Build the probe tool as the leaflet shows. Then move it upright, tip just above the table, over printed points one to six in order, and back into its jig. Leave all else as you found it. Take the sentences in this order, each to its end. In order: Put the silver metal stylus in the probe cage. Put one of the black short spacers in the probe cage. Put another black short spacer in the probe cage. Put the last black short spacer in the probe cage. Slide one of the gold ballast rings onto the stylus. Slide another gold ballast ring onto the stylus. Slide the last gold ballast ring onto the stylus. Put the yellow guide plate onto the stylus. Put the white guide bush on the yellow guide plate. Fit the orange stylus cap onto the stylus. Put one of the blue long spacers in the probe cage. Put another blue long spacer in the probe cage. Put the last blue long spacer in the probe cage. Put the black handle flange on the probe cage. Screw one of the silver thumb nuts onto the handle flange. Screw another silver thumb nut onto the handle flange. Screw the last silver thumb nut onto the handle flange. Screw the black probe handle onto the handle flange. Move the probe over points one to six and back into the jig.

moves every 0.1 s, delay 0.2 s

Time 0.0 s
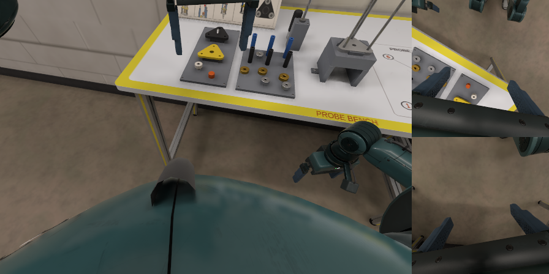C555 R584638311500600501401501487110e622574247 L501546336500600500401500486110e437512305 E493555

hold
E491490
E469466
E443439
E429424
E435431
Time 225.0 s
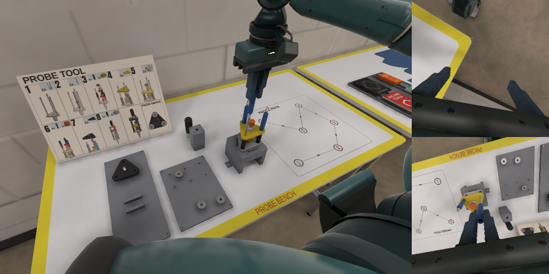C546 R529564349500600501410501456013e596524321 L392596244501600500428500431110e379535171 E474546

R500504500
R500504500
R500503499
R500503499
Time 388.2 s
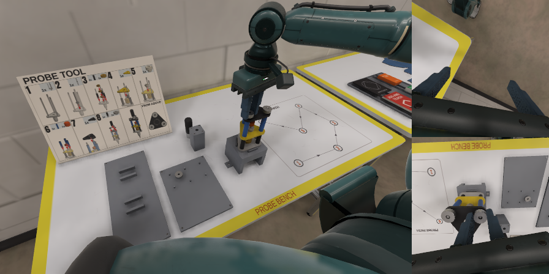C546 R528579350500600501415501448024e597523320 L392596244501600500428500431110e379536171 E474546

R500500500500552501500e501497499
R500500500500552500500
R500500500500552500500
R500500500500552500500
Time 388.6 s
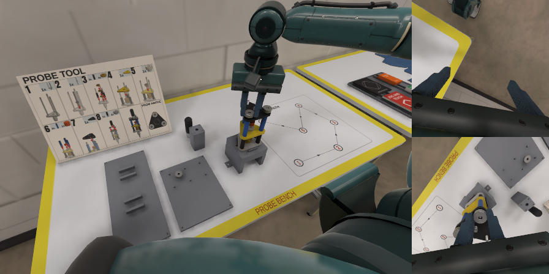C546 R528578350500600500402500522024e597522320 L392596244501600500428500431110e379536171 E474546

R500500500500551500500
R500499500500551500500e500496499
R500499500500548500500
R500499500500542500500
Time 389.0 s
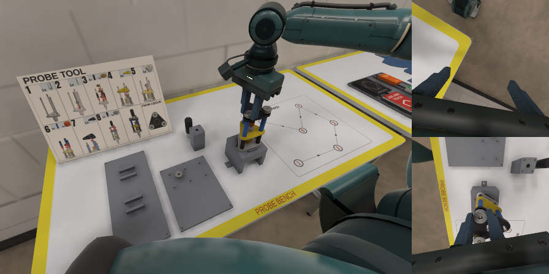C546 R527579350501600500444501583024e597522320 L392596244501600500428500431110e379536171 E474546

R501499500500531500500
R501499500500520500500
R500499500500510500500
hold
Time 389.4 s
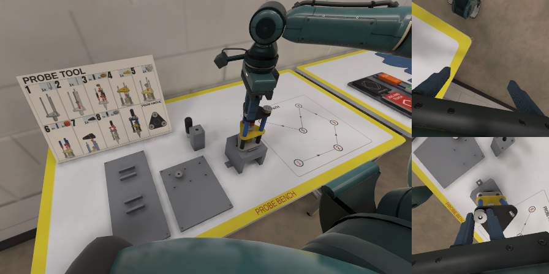C546 R528578350500600499496501600024e597521320 L392596244501600500428500431110e379536171 E474546

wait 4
R500498500
hold
hold
R500498499500500500515
R500498499500500500506
hold
